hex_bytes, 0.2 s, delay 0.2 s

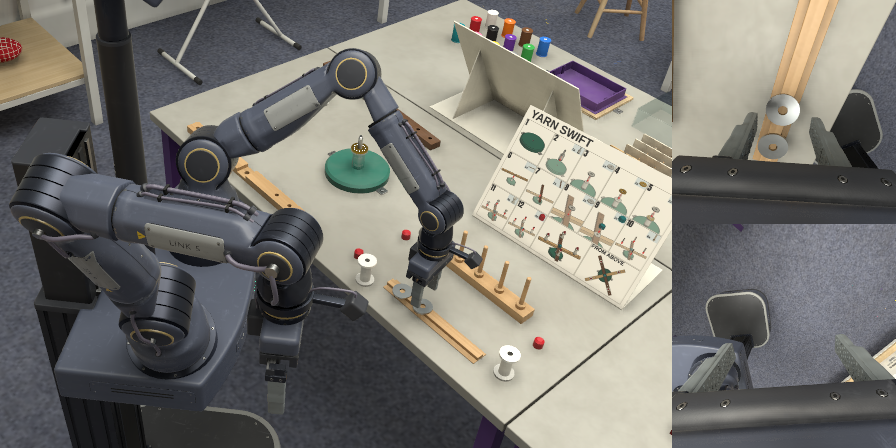R -14 846 667, 0 100 0, -8 0 -100, 110. L 270 1202 1163, 0 100 0, -60 0 -80, 57. Base. Camera 1260, 5 66 75, 100 -7 0

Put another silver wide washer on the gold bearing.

7FC8017FF8008008000008027F68C88008008007BA800800800
